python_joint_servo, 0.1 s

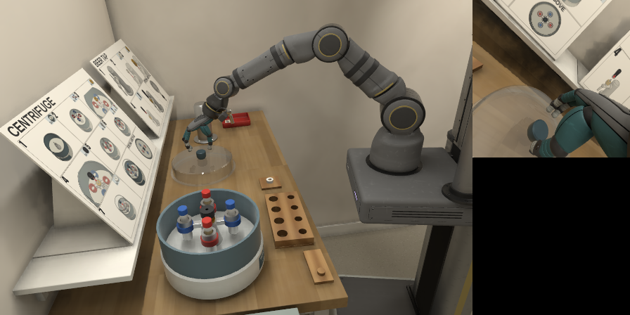R joints 10 39 4 79 10 26 -19, 643 -37 90, 0 0 -100, 100 8 0, 50, tips 13 8 104, 20 71 106, 5 71 105. Torso joints 529. Base. Camera 339 905 563, 17 -87 -47, -99 -15 -9
arm.servo_j([0.175, 0.685, 0.078, 1.370, 0.172, 0.460, -0.339])
arm.gripper.move(0.050)
arm.move_thumb(0.013, 0.008, 0.104)
arm.move_index(0.020, 0.071, 0.106)
arm.move_middle(0.005, 0.071, 0.105)
torso.move(0.529)
base.move(0.000, 0.000, 0.000)

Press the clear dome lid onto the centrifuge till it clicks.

arm.servo_j([0.179, 0.697, 0.082, 1.370, 0.174, 0.448, -0.345])
